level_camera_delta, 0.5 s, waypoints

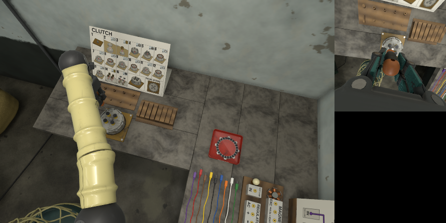R -297 799 418, 2 100 0, 92 -2 -40, 31. Base. Camera 1071, 0 91 40, 100 0 0

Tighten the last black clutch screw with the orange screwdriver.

R499506501499511499469 B500500500
